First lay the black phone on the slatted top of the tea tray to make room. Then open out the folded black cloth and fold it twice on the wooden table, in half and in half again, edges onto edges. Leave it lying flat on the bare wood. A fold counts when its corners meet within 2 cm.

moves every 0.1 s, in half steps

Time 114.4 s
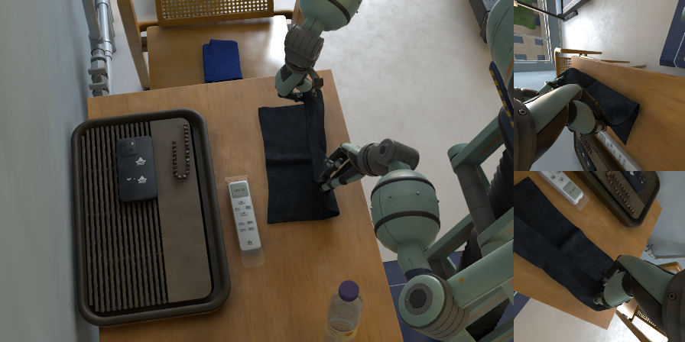C556 R527872549555580524418557501000t514539625i523549625m507551626r490543556e571789599 L533870487428566479495465407000t516459625i525448626m507451627r490457556e576820396

R460522495 L447526492503492508500
R466526495500502502500 L453532491501492508500
R472530496 L461534493501494508500
R476530498 L468532496500496506500
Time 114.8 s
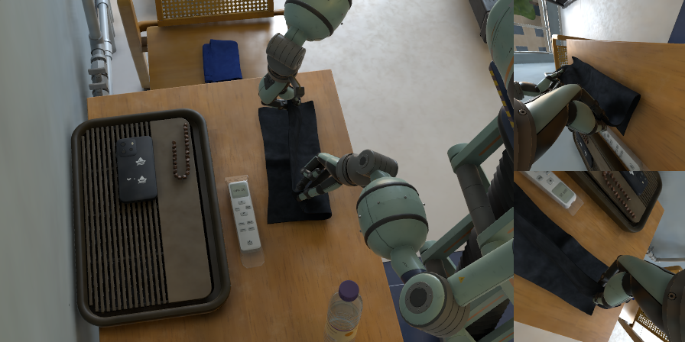C556 R518878548555580524417556502000t514539625i523549625m507551626r490543556e566793593 L521876485426563475502466406000t516459625i525448626m507451627r490457556e577822398

R482526499 L476528496500498504500
R490520499 L484524495
R496508500 L494512498500500502500
L502502500
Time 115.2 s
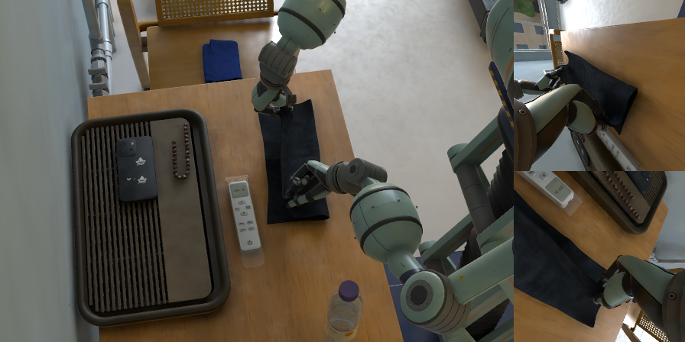C556 R515883548555580524417556502000t514539625i523549625m507551626r490543556e564795590 L517881484425561474504466406000t516459625i525449626m507451627r490457556e578823400

R502498502
hold
hold
hold
hold
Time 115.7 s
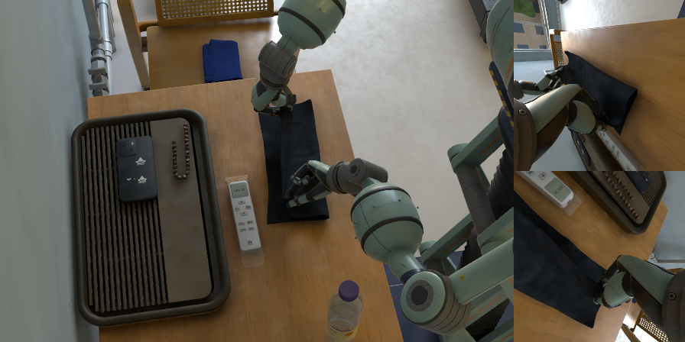C556 R515883548555580524417556502000t514539625i523549625m507551626r490543556e564795590 L517881484425561475504466406000t516459625i525448626m507451627r490457556e578824400

hold
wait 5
R504500500502500498500 L500502500
R502504500502502496500 L498506500
R500506500500502494500 L496510498502498500500
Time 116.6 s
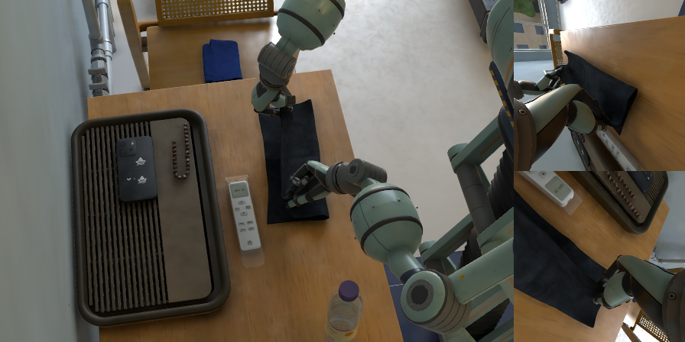C556 R515883548556579524418557503000t514539625i523549625m507551626r490543556e564796589 L516882485425561474504466406000t516459625i525448626m507451627r490457556e578824400

R500508502500502494500 L494514498
R502510502501502492500 L494516500
R502512502501502492500 L494516500
R500510500501502492500 L494514500
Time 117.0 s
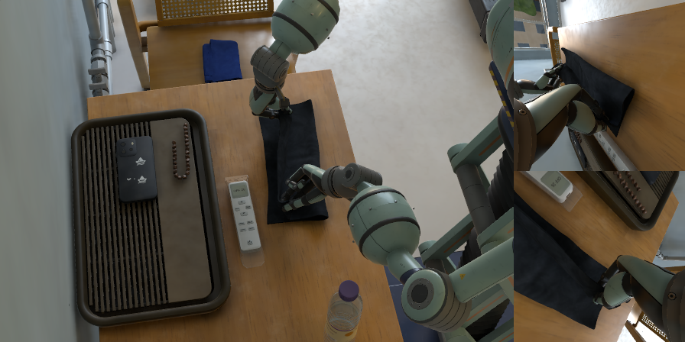C556 R514885548561576523422562504000t514539625i523549625m507551626r490543556e562797587 L514885485425562474505467406000t516459625i525448626m507451627r490457556e578825401

R500508500501500492500 L496514498
R500506502 L498512498
R502506502500500498500 L498508498
R504502502500502498500 Le488490507
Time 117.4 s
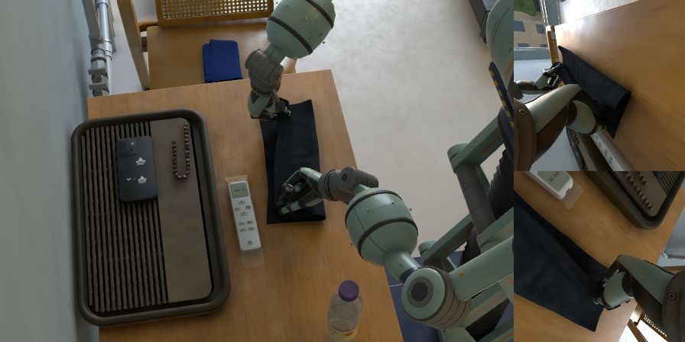C556 R514887548564573523424565505000t514539625i523549625m507551626r490543556e561799584 L513888484425561475505467406000t516459625i525448626m507451627r490457556e579825402

L502500500
hold
hold
R506492502 L508494499
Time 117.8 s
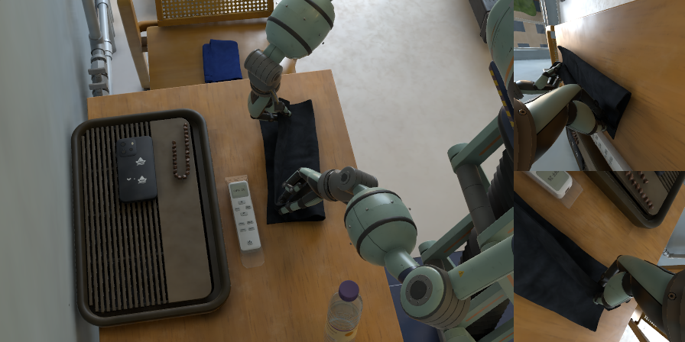C556 R514887548565573523425566505000t514539625i523549625m507551626r490543556e561799584 L513888485425561474505467406000t516459625i525448626m507451627r490457556e578825402

R510484501500500502500e489494491 L512486499
R512476503500500504500 L518478501
R514472503500500504500 L520474501
R514476503 L518480501
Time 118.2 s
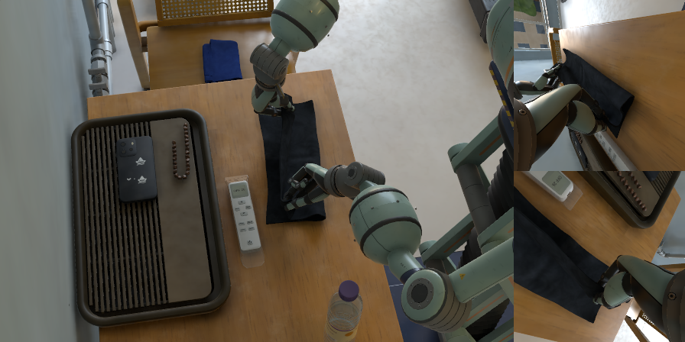C556 R516882548563574523423564505000t514539625i523549625m507551626r490543556e562796587 L516884485425562475505467406000t516459625i525448626m507451627r490457556e578824401

R510484501 L514486501
R504500502 L508500499
R500514500 L502512500
R500522500500500498500 L500518500
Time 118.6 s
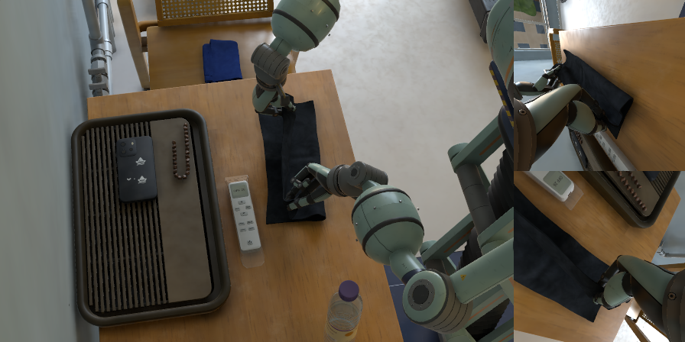C556 R516883548563574523423564505000t514539625i523549625m507551626r490543556e562796588 L517885485425561474505467406000t516459625i525448626m507451627r490457556e579824400

R500522502502502496500 L500518500
R500518500 L500516498
R500512500 L500510500
R500506500
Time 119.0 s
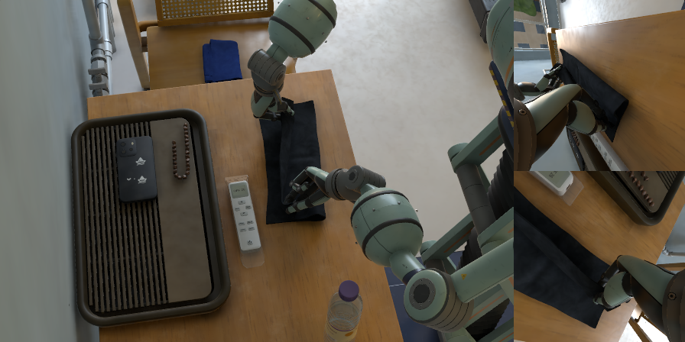C556 R516887548565573523425565507000t514539625i523549625m507551626r490543556e561798585 L517888485425562474505467406000t516459625i525448626m507451627r490457556e580826401

hold
L502500498
hold
Rt506537481 Lm497518488
Rt504527488i497491496m498490493r500499502 Lt502474488i496510495m498510492r500500502
Rt502506496i500506500m499504497r500499505 Lt500496496i498496498m500494497r500502506
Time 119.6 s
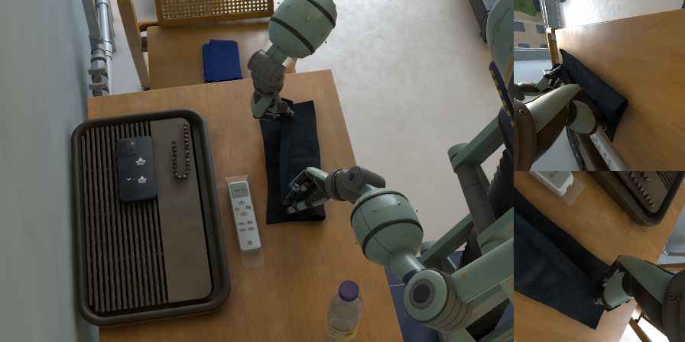C556 R516887548565573523424565507000t513540625i522549625m505551626r490542557e561798585 L517888485425561474505467406000t516458625i525447626m507450626r490457557e580826401

Rt502490499i501516500m500514499r500498509 Lt499512499i500485501m500482500r500501507
Rt502487500i501517500m502515500r500498508 Lt499517500i500485500m499484499r500500507
Rt502484501i501515499m501513501r500499505 Lt499518501i499487500m499486500r500501505
Rt500493501i500505500m500505501r500500502 L504498502502500498500t499508500i499490499m499496499
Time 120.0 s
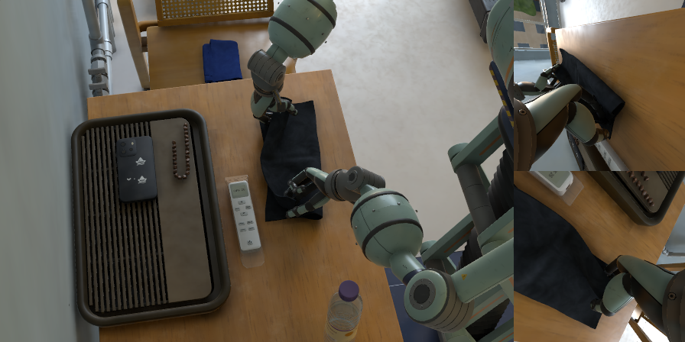C556 R516887548565573523424565507025t515527624i524567625m507567625r490540565e561798585 L517888484426562474505467406026t515474624i523435625m506432625r490459565e580826401

Rt500499500m500500501r500500501 Lt500501500i499492500
Ri500498501m500498500 L502500502500500500500m500502500
hold
Li501497501
hold
Li502498501
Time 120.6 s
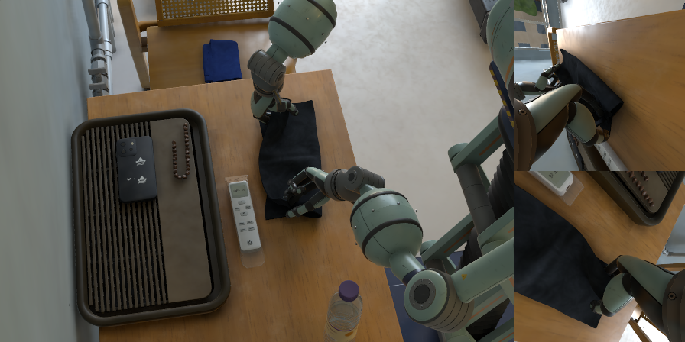C556 R516887548565573523424565507023t515528624i524565626m506566625r490540566e561798585 L517888485426562475505467406026t515473624i523431625m506433625r490460566e580825401

Li502498501
Li502499501
hold
R498498500 L504500498i501499501
R492496499 L504498494i501499501
R488494497 L503498492
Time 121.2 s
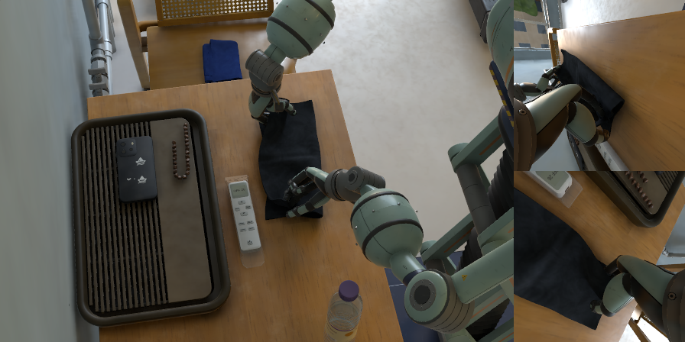C556 R514887547565573523425565506023t515528624i524565626m506566625r490540566e560798584 L517887484426562475505467406026t515473624i524432626m506433625r490460566e580825401

R484494497 L503498490i501500501
R480494497 L503496488498500500500
R480492497 L503494488i500501500
R480490495498500500500 L503490488
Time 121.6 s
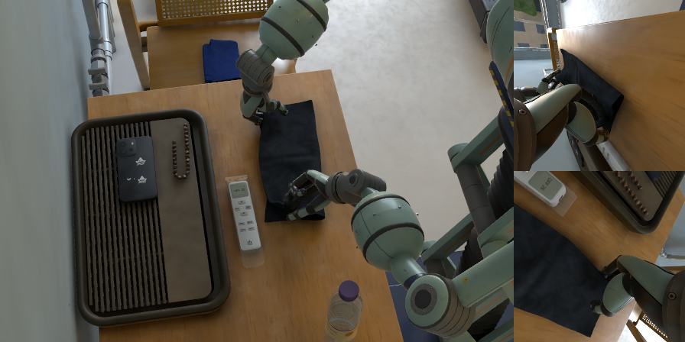C556 R509886547565573522425565506023t515528624i524565626m506566625r490540566e558798581 L517886482426562474505467406026t515473624i525432626m506433625r490460566e580825399

R478486498498498500500 L503488488
R478480498500498504500 L507480491
R480472495500496506500 L509472491i499501499
R484464495499494508500 L511466491
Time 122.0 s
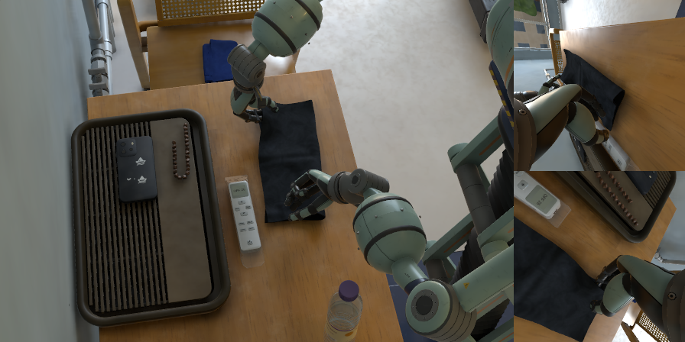C556 R504881546562575524423563504023t515528624i524565626m506566625r490540566e556797580 L518882479426562474505467406025t515473624i524433626m506433625r490460566e579823395

R486460497497492510500 L514460493498502502500
R488458499497490510500 L516454493
R492460501497486510500e492482501 L515450491500500500500
R498466500493482513500 L513450491e481472481
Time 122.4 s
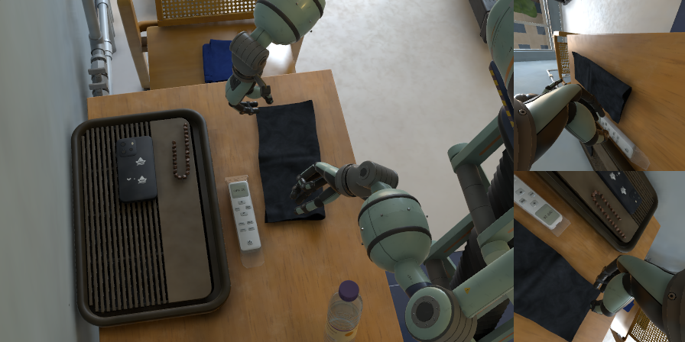C556 R500873546553580527418556495023t515528624i524565626m506566625r490540566e557793584 L521872477425562475504467406025t515473624i523434625m506433625r490460566e578820391

R504474504491476511500 L511454489500502498500e481470481
R511480507491472511500 L511454489500504498500e485472481
R517484509489470511500 L511452489500504500500
R519488509489470509500 L509454487500504500500
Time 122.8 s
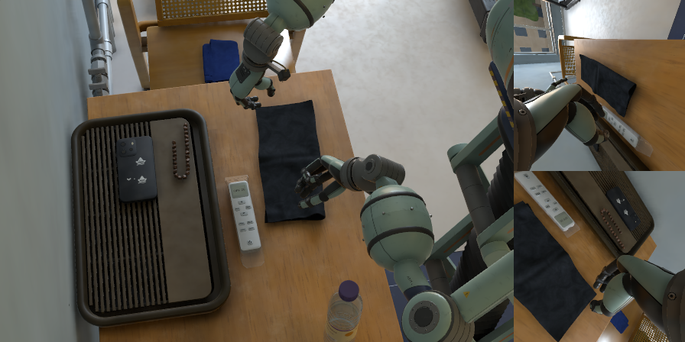C556 R502869547540587531417548472023t515528624i524565626m506566625r490540566e563789591 L522861475425562477501467406025t515473624i523434625m506433625r490460566e576815386

R519488509489470509500 L509454487500504498500
R519490509489468509500 L509454485500504498500
R519490509489468511500 L509454487
R519488509487468511500 L509454487500502498500
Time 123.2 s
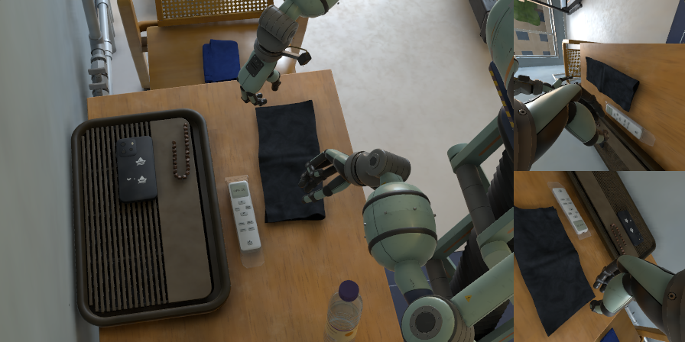C556 R504867549525592531423538449023t515528624i524565626m506566625r490540566e570786599 L524851472425563479499467405025t515473624i523434625m506433625r490460566e574810381

R519488511487468509500 L509454485500504498500
R517490511488468507500 L509454483500506498500
R517494509488468507500 L509458479
R519498507486468505500 L508462471500504498500
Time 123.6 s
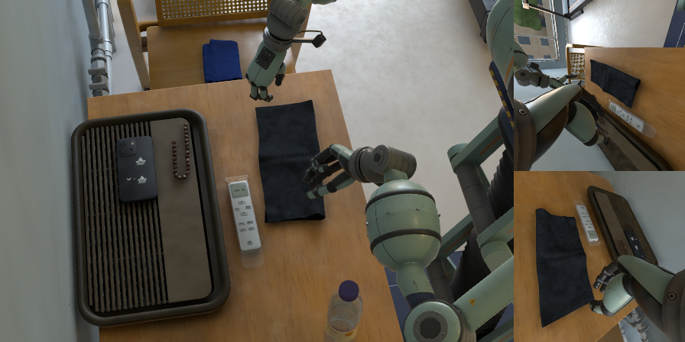C556 R507866551512595527436528429023t515528624i524565626m506566625r490540566e577783604 L525842468426564482495468406025t515473624i523434625m506433625r490460566e573803376

R519500509486466501500 L509462463500506498500
R517502509486466499500 L509462459500508500500
R517504509486466499500 L509464455500508498500
R517504509486466499500 L508466451500506498500
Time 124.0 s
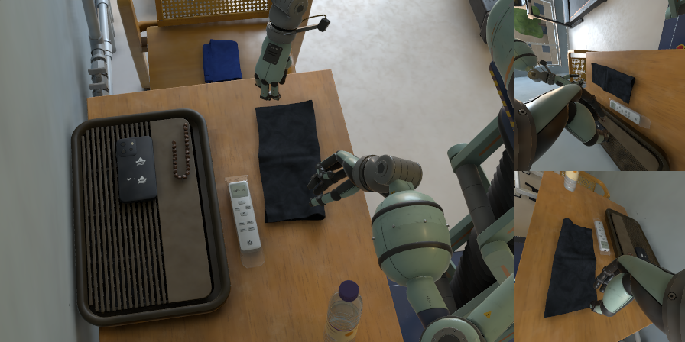C556 R510867552505598519457520412023t515528624i524565626m506566625r490540566e580782607 L527834458425565486489468406025t515473624i523434625m506433625r490460566e577796366

R517502509488466501500 L506466451500506498500
R517504507488468501500 L509468453500508498500
R517504507486468499500 L509468455500508498500e527458458
R515504509486466499500 L509468455500506498500e525456464
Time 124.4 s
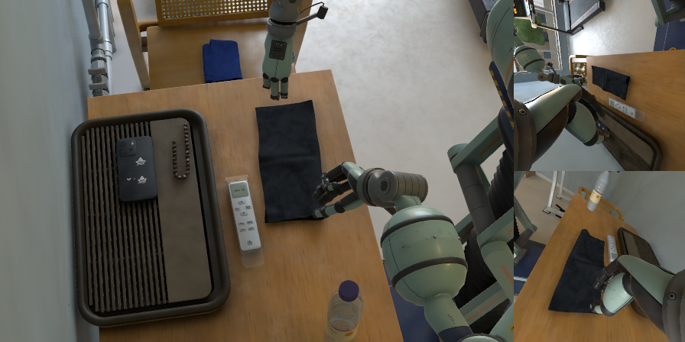C556 R512868554501599510480510403023t515528624i524565626m506566625r490540566e582783607 L528827448426566491484468407025t515473624i523434625m506433625r490460566e583787356

R515504509488466499500 L507468453500506500500
R513504507488470499500 L507470457500508500500
R512502505490474499500 L507472461500506498500
R510500503492478501500 L506478471500504498500
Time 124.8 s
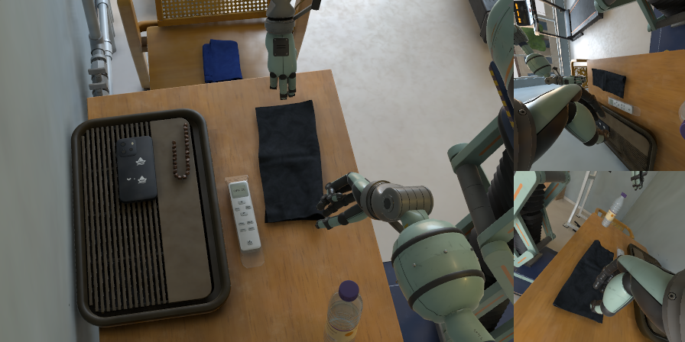C556 R515868555500600502502502400023t515528624i524565626m506566625r490540566e581785606 L529821439426567494479469407025t515473624i523434625m506433625r490460566e591779347

R508500503494484500500 L505484480
R506502504 L505492490
R504500502500498500500
hold
hold
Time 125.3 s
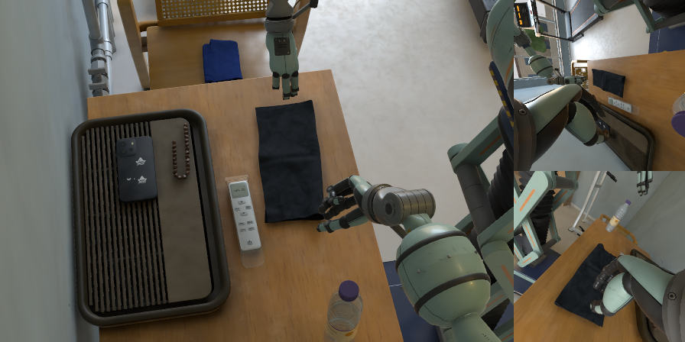C556 R515869555500600500507500400023t515528624i524565626m506566625r490540566e581786606 L529819437426567495478469408025t515473624i523434625m506433625r490460566e594777345

R502510500t500498500i500502500m500502500 L505494492500502500500
R502522500t500495500i500506500m500505500e472518478 L509488481
R500530498t500492500i500509500m500509500 L514484471500502500500
R498536496t500490500i500510500m500510500 L515480463500504500500
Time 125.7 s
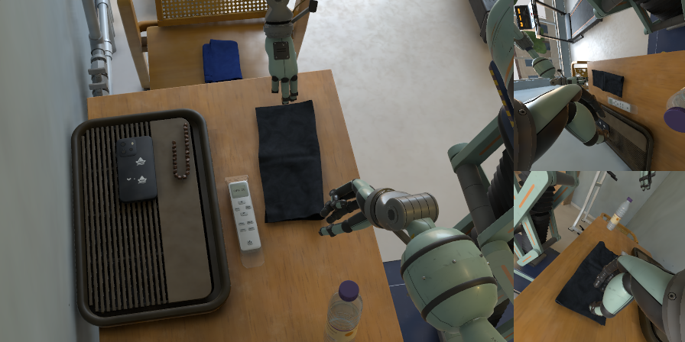C556 R515873555500600500507500400032t515523624i524570626m506570625r490540566e579787604 L530817433426567496477469408025t515473624i523434625m506433625r490460566e598775343

R500544498 L515478459
R498544498498500500500m500504500 L517476457500502500500
R498538498 L517476457500504500500
R502534498 L517476457
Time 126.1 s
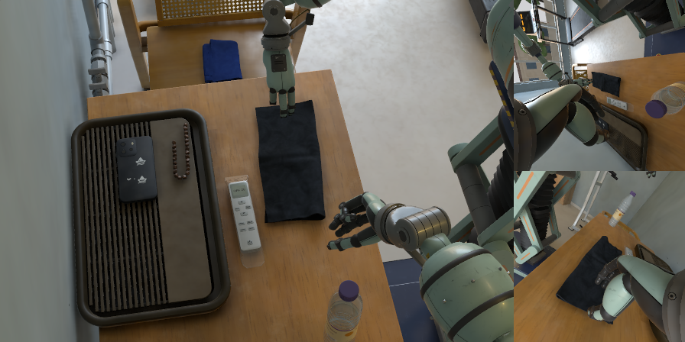C556 R514883555500600500507499400046t515516624i524577626m506578625r490540566e576793601 L533812423425567498475469408025t515473624i523434625m506433625r490460566e609771337

R502530498 L517476457498502498500
R504526500 L515478461498504498500
R502518500 L512482469
R502512500 L510486477500502500500
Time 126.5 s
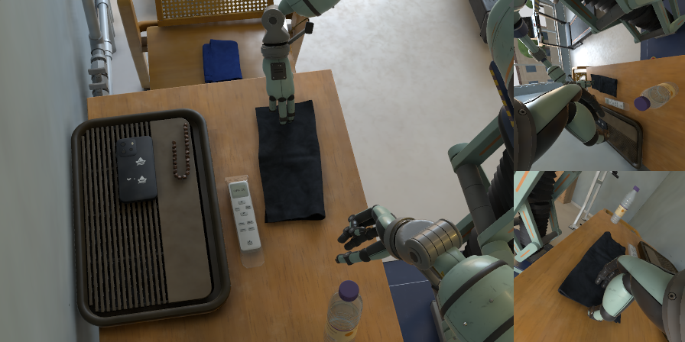C556 R514889554500600500507500400046t515516624i524577626m506578625r490540566e575797598 L536808415426567499472468409025t515473624i523434625m506433625r490460566e619768334

R504506502 L507492487
hold
hold
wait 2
Ri500501499
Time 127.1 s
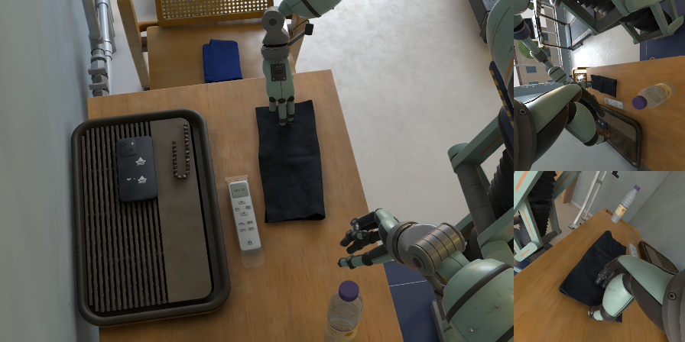C556 R514890554500600500507500400046t515516624i524577626m506578625r490540566e575797598 L537807413426567499472468409025t515473624i523434625m506433625r490460566e621767334

R502502500
hold
hold
R504502500i500500501
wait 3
R502504502t500503500i500497500m500497501
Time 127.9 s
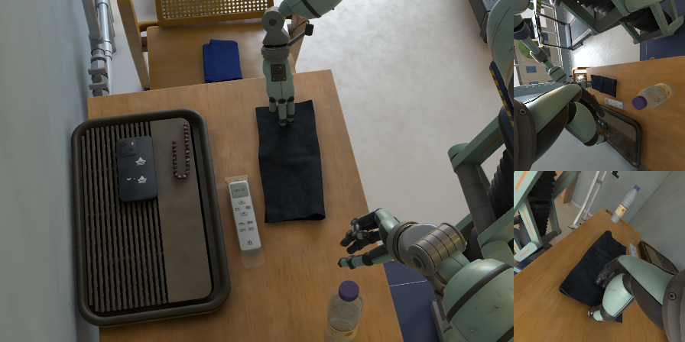C556 R514890554500600499507499400046t515516624i524577625m506578625r490540566e575797598 L537807413426567499472468409025t515473624i523434625m506433625r490460566e621767334

Rt500505500i500495500m500496500
Rm500495500
Rt500504500i500495500m500495500
Rt500504500i500495500m500496500
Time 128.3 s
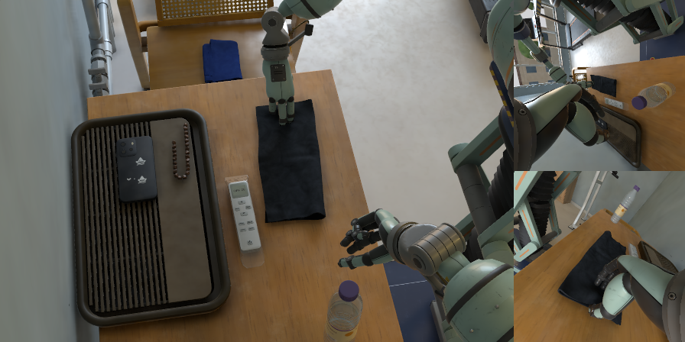C556 R514890554500600499507499400037t515521624i524573626m507573625r490540566e575798598 L537807413426567499472468409025t515473624i523434625m506433625r490460566e621767334

Rt500504500i500495500m500496500
Rt500504500i500494500m500496500
Rt500504500i500494500m500496501
Rt500504500i500494500m500496501
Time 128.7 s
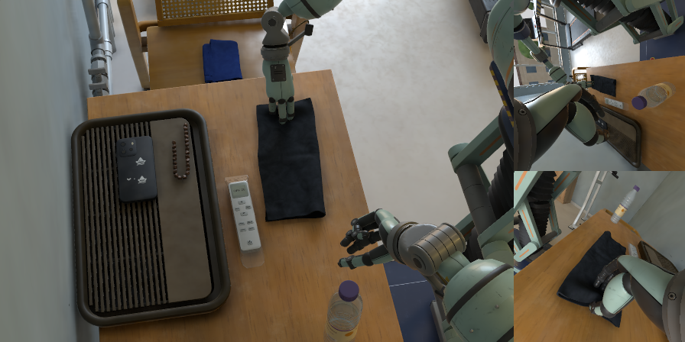C556 R514890554500600499507499400028t515525624i524568626m507569625r490540566e575798598 L537807413426567499472468409025t515473624i523434625m506433625r490460566e621767334

Rt500504500i500493499m500496500
Rt500504500i500493500m500495500
R504502504t500504500i500494500m500495500
R504502502t500504500i500494500m500495500
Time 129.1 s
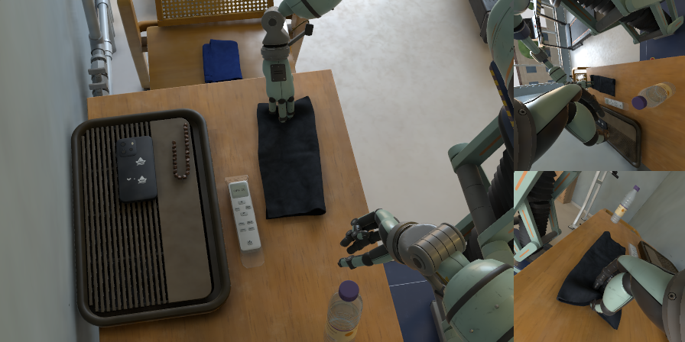C556 R514890554500600499507499400017t515530624i524562626m507563625r490540566e575797598 L537807413426567499472468409025t515473624i523434625m506433625r490460566e621767334

R502504502t500504500i500493499m500495500
Rt500505500i500493499m500495500
Rt499505500i500494500m500496501
Rt499505500i500495500m500495500
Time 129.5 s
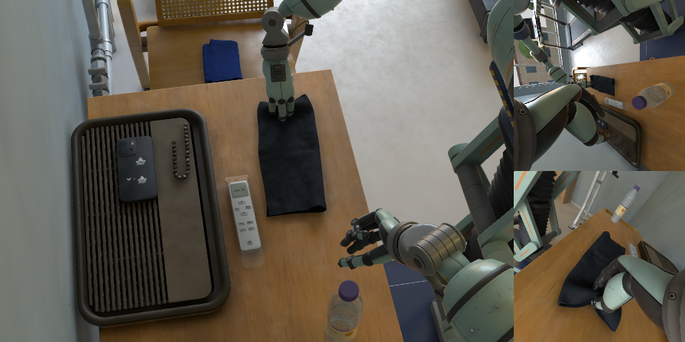C556 R514890554500600499507499400007t515534625i524555626m507558625r490540566e575798598 L537807413426567499472468409025t515473624i523434625m506433625r490460566e621767334

Rt500506500i500494500m500495500
R504504504t500506500i500493499m499494500
Rt500508499i499495499m499494500
Rt500504499i499498499m499494500
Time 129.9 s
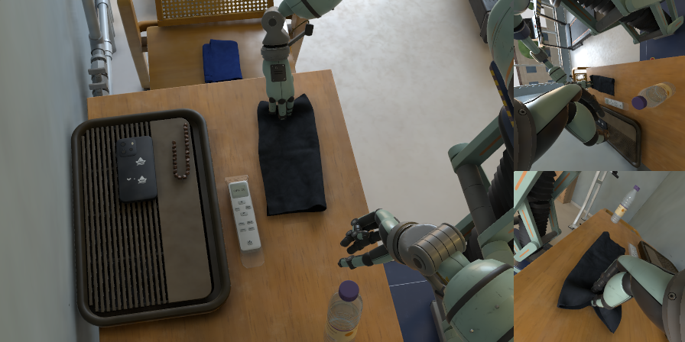C556 R514890554500600499507499400003t515535626i525552626m506554626r490540566e575797598 L537807413426567499472468409025t515473624i523434625m506433625r490460566e621767334

Rt501514496i498493498m500495498
R502504504t502528490i496487495m499489494r500500497
Rt505540482i494482492m498484490
Rt505541479i493480490m498483489r500500497
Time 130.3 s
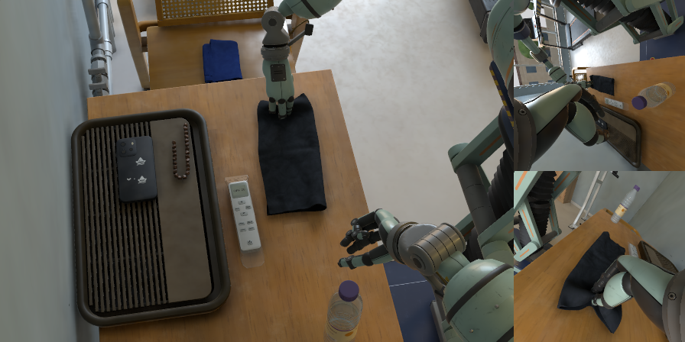C556 R514890554500600500507500400000t515536626i525550626m507553626r490540563e575797598 L537807413426567499472468409025t515473624i523434625m506433625r490460566e621767334

Rt505541479r500500497
Rm497483490
Rr500500497
Rr500501497
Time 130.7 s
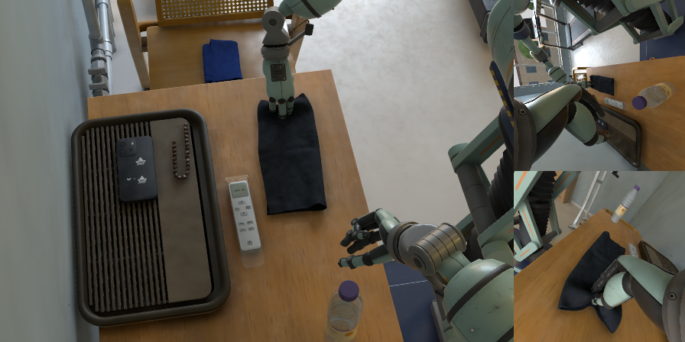C556 R514890554500600500507500400000t515537626i525550626m507553626r490540560e575797598 L537807413426567499472468409025t515473624i523434625m506433625r490460566e621767334

R502494500
R504488498r500501497
R504480496
R504470494500502502500r500501498
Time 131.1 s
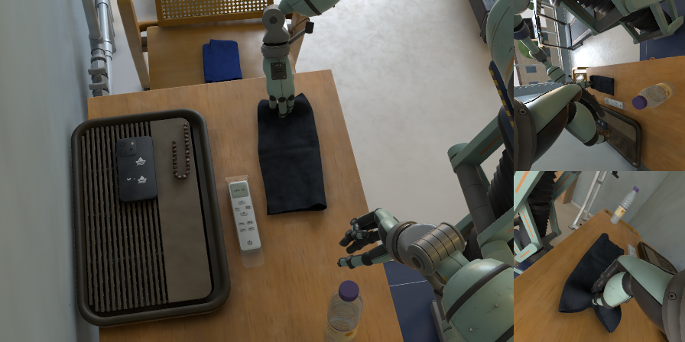C556 R514887554500600500507500400000t515537625i525549625m507553626r490542557e576796599 L536807413426567499472468409025t515473624i523434625m506433625r490460566e621767334

R504468494 L504498500
R504472494r500501499
R502482498r500501499
R502492500
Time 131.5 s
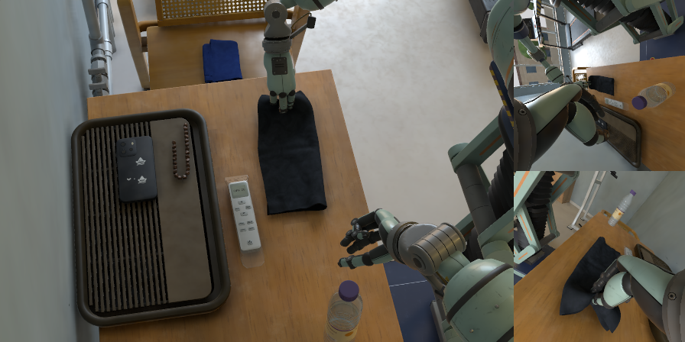C556 R514882553499600500506500400000t515537625i525549625m507553626r490543556e577793601 L537807413426567499472468409025t515473624i523434625m506433625r490460566e621767334

hold
R504498500
hold
R504492496502500500500
R503484490504500500500
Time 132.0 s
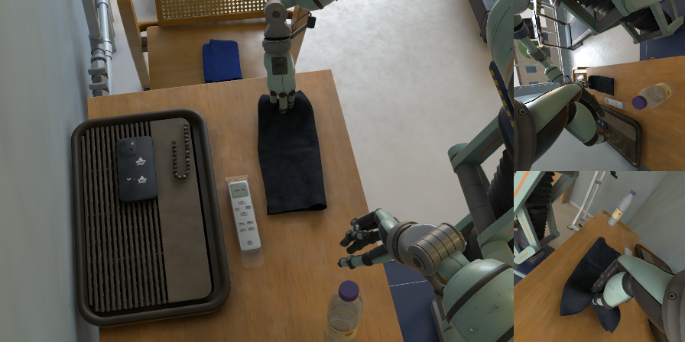C556 R514882552500600500506500400000t515537625i525549625m507553626r490543555e577793601 L537807413426567499472468409025t515473624i523434625m506433625r490460566e621767334

R503472482504500500500
R504462474506500500500
R505456464508500501500
R507454457510500501500
